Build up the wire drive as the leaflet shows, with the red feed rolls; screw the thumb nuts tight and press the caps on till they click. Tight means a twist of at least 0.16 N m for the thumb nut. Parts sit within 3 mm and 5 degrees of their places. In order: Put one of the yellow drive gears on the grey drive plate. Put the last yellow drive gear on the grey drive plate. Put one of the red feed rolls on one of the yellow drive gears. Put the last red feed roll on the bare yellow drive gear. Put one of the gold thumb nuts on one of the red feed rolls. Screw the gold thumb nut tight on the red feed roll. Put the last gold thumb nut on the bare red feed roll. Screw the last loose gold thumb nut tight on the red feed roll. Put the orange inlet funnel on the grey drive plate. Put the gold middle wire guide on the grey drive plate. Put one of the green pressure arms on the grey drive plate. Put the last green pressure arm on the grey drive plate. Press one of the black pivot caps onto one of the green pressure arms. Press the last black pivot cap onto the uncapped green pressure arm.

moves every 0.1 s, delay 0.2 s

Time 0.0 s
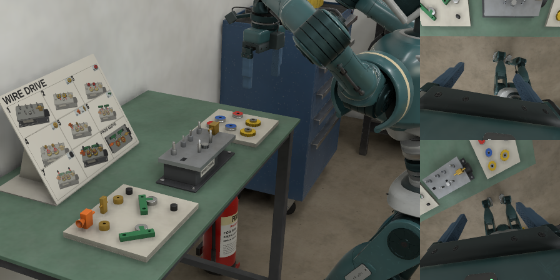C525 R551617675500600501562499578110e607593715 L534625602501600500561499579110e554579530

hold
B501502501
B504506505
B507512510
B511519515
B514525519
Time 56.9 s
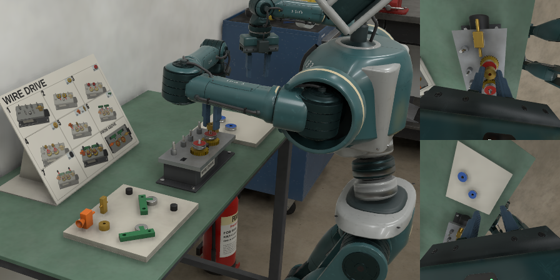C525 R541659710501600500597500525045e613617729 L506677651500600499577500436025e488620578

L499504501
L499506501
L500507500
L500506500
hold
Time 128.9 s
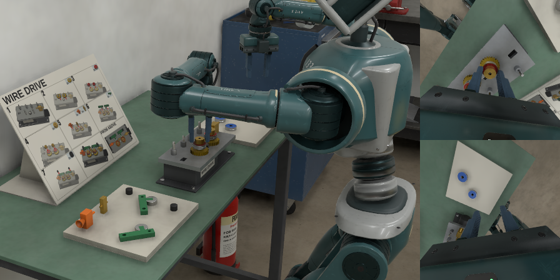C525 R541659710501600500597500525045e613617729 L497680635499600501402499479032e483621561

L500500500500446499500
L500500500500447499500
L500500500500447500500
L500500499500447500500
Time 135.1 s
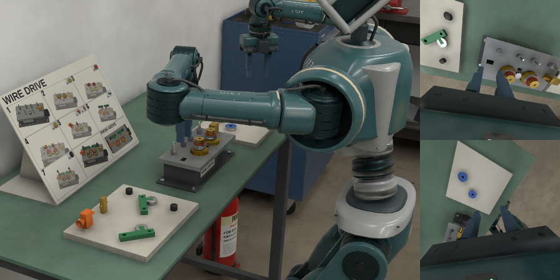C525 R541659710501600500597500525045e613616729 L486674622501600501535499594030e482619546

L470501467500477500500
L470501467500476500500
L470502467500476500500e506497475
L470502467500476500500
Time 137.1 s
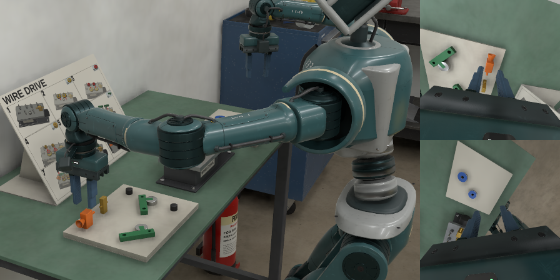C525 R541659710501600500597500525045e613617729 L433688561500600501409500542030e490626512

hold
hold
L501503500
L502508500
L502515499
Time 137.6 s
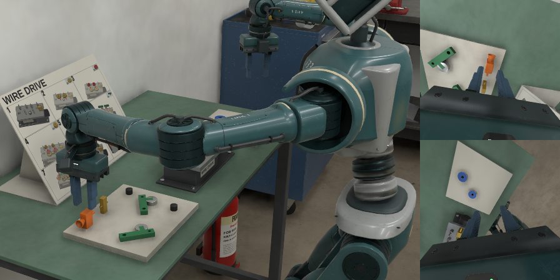C525 R541659710501600500597500525045e613617729 L433689560500600501409500542030e490626512

L501518500e499503502
L500515500
L500509500
L500505500
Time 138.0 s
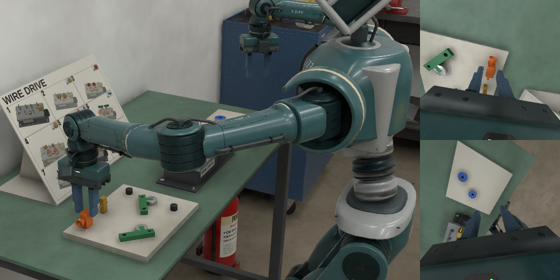C525 R541659710500600500597500525045e613616729 L433694560500600501409500542030e490628512

L500503500
hold
hold
L500500500500500500470
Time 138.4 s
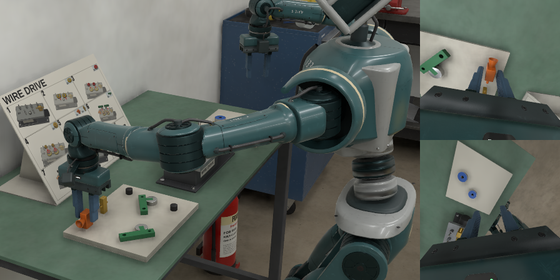C525 R541660710501600500597500525045e613616729 L433697560500600501409499542030e490628513

hold
hold
hold
L500498500
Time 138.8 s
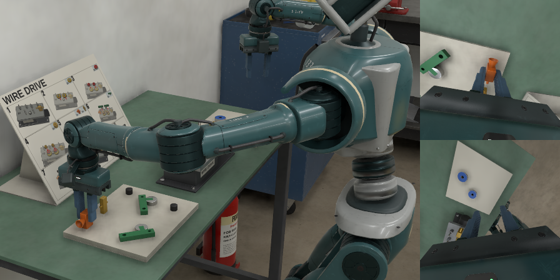C525 R541659710501600500597500525045e613616729 L433697560500600501409499542018e490629513

L500493500
L500486500
L500475500
L500468500
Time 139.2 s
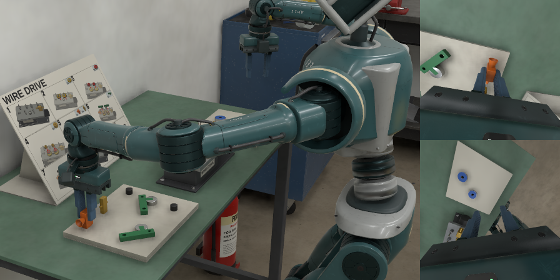C525 R541659710501600500597500525045e613616729 L433696560500600501409500542017e490628512

L500472500
L500481500
L500490500
hold
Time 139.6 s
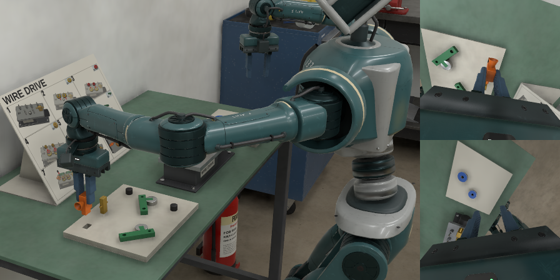C525 R541659710501600500597500525045e613616729 L433684560500600501409499542017e491624511

hold
hold
L500493501
L502483502
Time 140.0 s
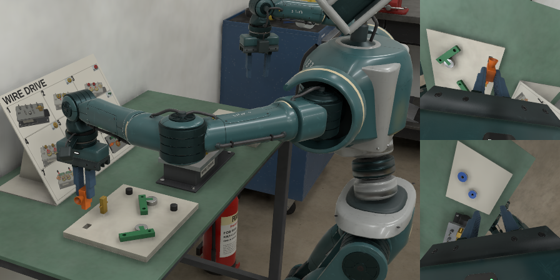C525 R541659710501600500597500525045e613616729 L433682560500600501409500542017e491623511

L508471509
L516466517
L524473528
L531484536e497492508
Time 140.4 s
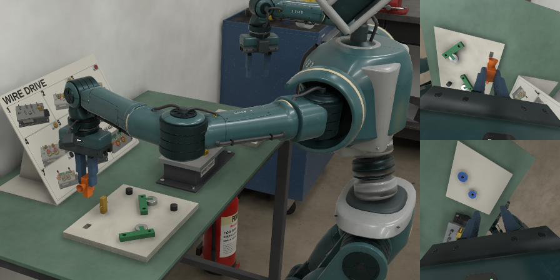C525 R541659710501600500597499525045e613616729 L436673563500600501409499542017e491621511

L535494539e495493512
L536498539
L536499539
L536499539501499500500
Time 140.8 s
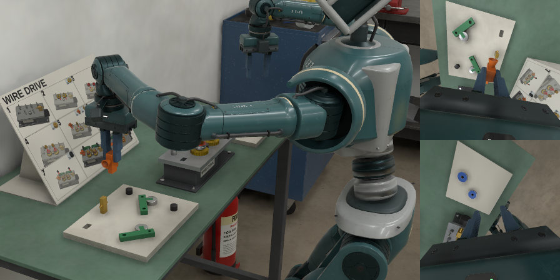C525 R541660710501600500597499525045e613616729 L447667577499600501409499542017e489617514

L536500539
L536500540
L536500540e493495530
L536500540e494494532
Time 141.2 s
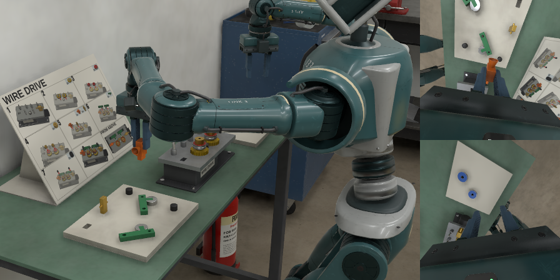C525 R541659710501600500597499525045e613616729 L464666597499600501409499541017e486617523

L535500539e495496535
L534501538e497496536
L529508532e498501531
L522515524
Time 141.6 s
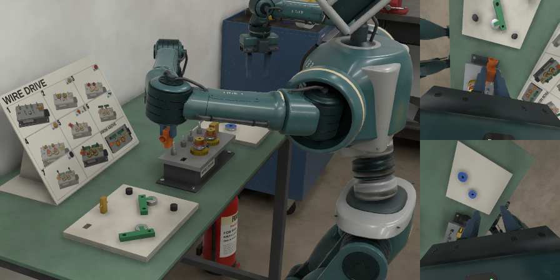C525 R541659710501600500597499525045e613616729 L479667614499600501409499541017e483615537

L512521514
L504524505
L500519501
L500512499
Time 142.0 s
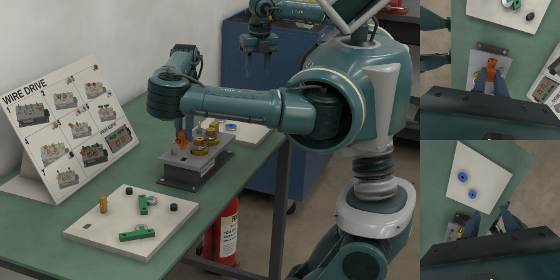C525 R541660710501600500597500525045e613616729 L487674624499600501409499541017e482617548

L500507500
L500504500
hold
hold
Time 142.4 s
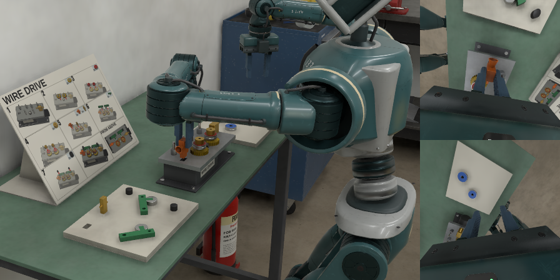C525 R541659710501600500597500525045e613616729 L487679624499600501409499541017e482620549

L500500500
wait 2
L500501500
L500502500500500499500
L500504500
L500506500
L500505500
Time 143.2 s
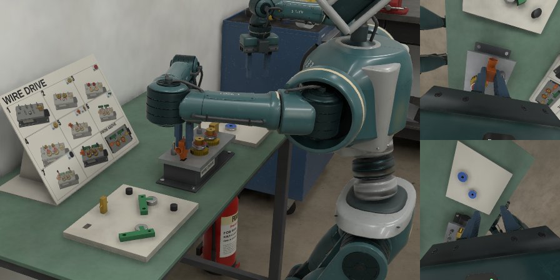C525 R541659710501600500597500525045e613616729 L487680624500600501409499541017e482620549

L500503500
hold
hold
hold
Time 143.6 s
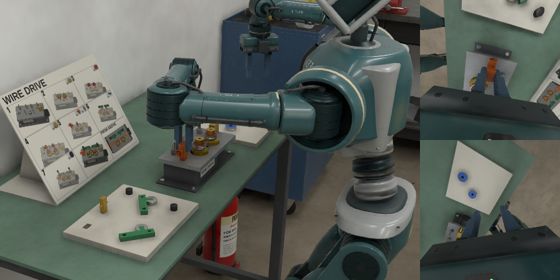C525 R541659710501600500597500525045e613616729 L487681624500600502409500541017e482621549

L500503500
L500505501
L500505501
L500503500500500500515
L500501500500500500509
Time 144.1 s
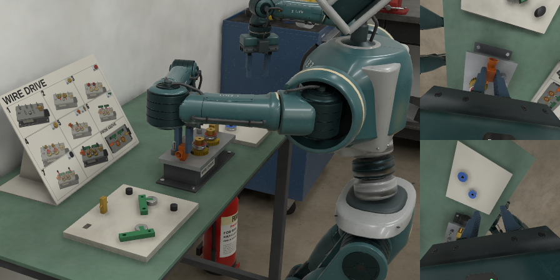C525 R541659710501600500597500525045e613616729 L487683624500600502409500541017e481622549

hold
hold
hold
hold
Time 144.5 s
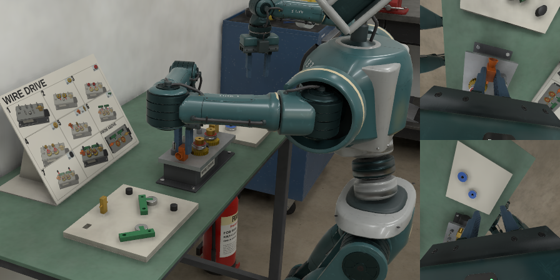C525 R541659710501600500597500525045e613616729 L487683624500600501409500541020e481622549

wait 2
L500492500
L499483498
L491478491
L481478482500500500497
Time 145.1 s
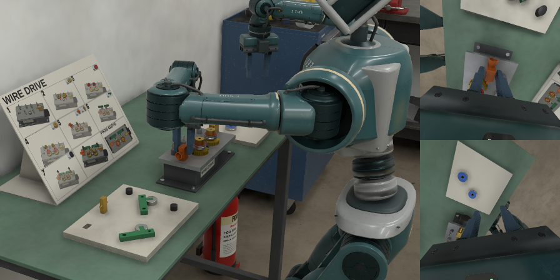C525 R541660710501600500597499525045e613616729 L487682624500600501409500541026e481622549

L470486472500500500507
L463495464
L460501462
L460503462
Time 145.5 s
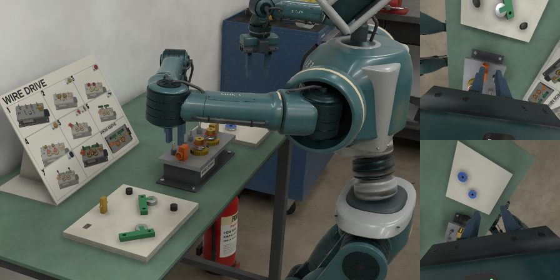C525 R541659710500600500597500525045e613616729 L479674616500600502409500541023e482618541

L460504462
L461504462e506501476
L461504462e506500479
L462505463e506500482
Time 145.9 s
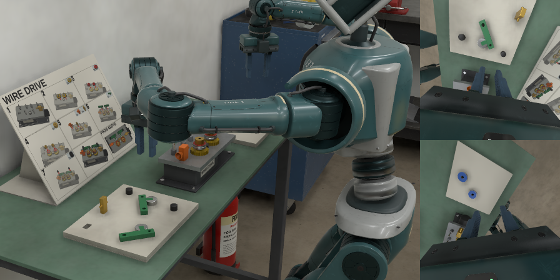C525 R541659710500600500597500525045e613616729 L462675599501600502409500541023e485620527

L464511465
L468517470
L479522480
L489524490
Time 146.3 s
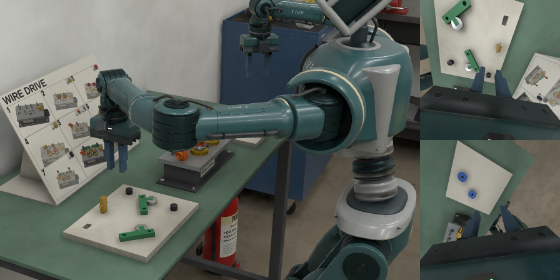C525 R541660710501600500597499525045e613617729 L446678582501600502409500541023e487621519

L496517497
L499509500
L500504501
hold
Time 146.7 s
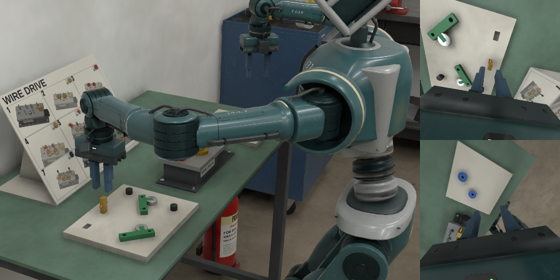C525 R541659710501600500597500525045e613617729 L440687576501600501409500541023e488624518

hold
hold
L500504500
L501508500
L501514500
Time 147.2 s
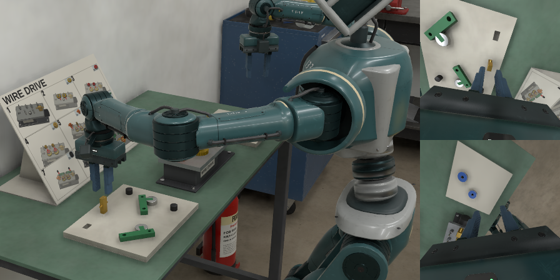C525 R541659710501600500597500525045e613617729 L440688576500600501409500541023e487625518

L500518500500499500500
L500516500
L500510500
L500505500
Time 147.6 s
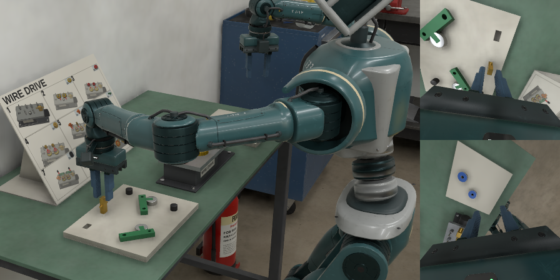C525 R541659710501600500597500525045e613617729 L441693576500600501409500540023e487627518

hold
hold
L500500500500500500477
hold
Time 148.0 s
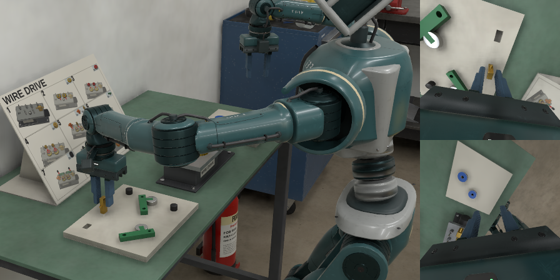C525 R541659710501600500597500525045e613617729 L441696576500600501408500540023e487628519

hold
hold
hold
hold
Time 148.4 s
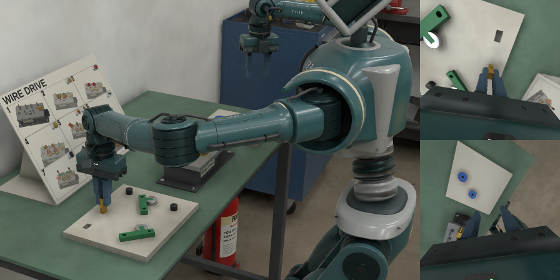C525 R541659710501600500597500525045e613617729 L441696576500600501408500540011e487628519

L500499500
L500493500
L500486500
L501476501
L501468501
L500471500
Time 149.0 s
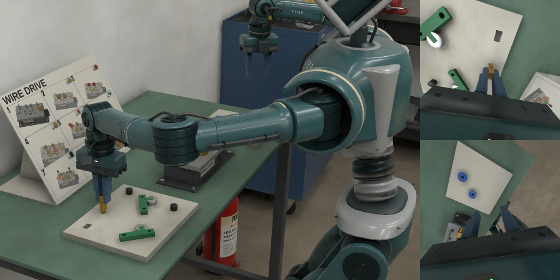C525 R541659710501600500597499525045e613617729 L441693576500600502408500540010e487627518

L499480500
L500490500
hold
hold
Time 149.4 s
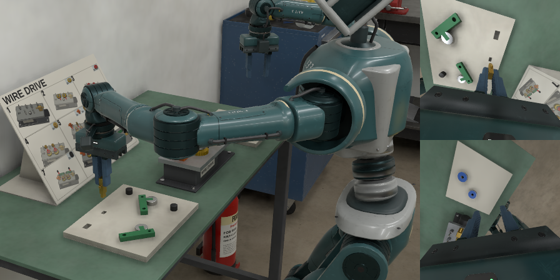C525 R541659710501600500597500525045e613617729 L441682577500600502408500540010e488623517

hold
L500492500
L502482502
L509470511
